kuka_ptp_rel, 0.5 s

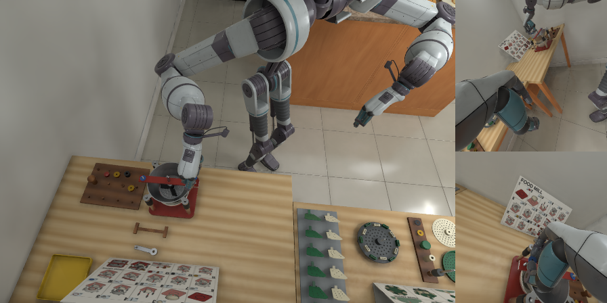R joints -37 26 68 139 37 -87 40, 181 -671 204, 0 0 -100, 50 -86 0, 4, tips 24 39 133, 27 73 135, 9 55 80. L joints 77 52 -75 133 85 -60 -15, 414 23 226, -2 -2 -100, 2 100 -2, 23, tips 21 -28 153, 22 -88 154, 9 -54 93. Torso joints 543. Base. Camera 552 -855 1113, -36 34 -87, 64 77 3

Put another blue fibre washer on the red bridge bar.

R: PTP_REL {A1 0.33, A2 -0.61, A3 -2.21, A4 -1.27, A5 -1.17, A6 1.63, A7 -0.66}
R: GRIP(0.0)
L: GRIP(23.3)
